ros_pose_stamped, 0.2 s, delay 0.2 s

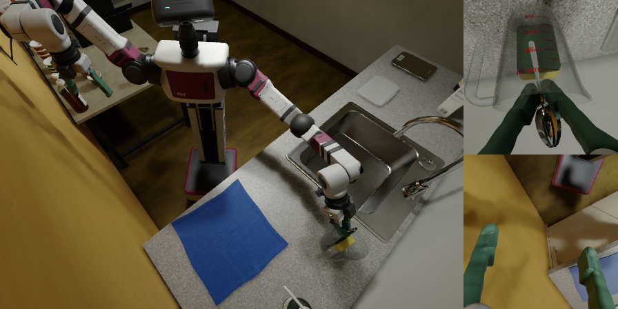R 271 -287 1277, 0 0 -100, 0 100 0, 100. L 602 557 1051, 50 41 -76, -70 71 -7, 4. Camera 786 197 1791, -51 -3 -86, -7 100 1
right_pose: {position: {x: 0.2710, y: -0.2870, z: 1.2766}, orientation: {x: 0.000, y: 1.000, z: 0.000, w: 0.000}}
right_gripper: {position: 0.1000}
left_pose: {position: {x: 0.6025, y: 0.5566, z: 1.0508}, orientation: {x: -0.365, y: 0.865, z: 0.097, w: 0.332}}
left_gripper: {position: 0.0036}

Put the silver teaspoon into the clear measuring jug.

right_pose: {position: {x: 0.2707, y: -0.2870, z: 1.2767}, orientation: {x: 0.000, y: 1.000, z: 0.000, w: 0.000}}
left_pose: {position: {x: 0.6072, y: 0.5529, z: 1.0406}, orientation: {x: -0.329, y: 0.882, z: 0.118, w: 0.315}}
left_gripper: {position: 0.0236}
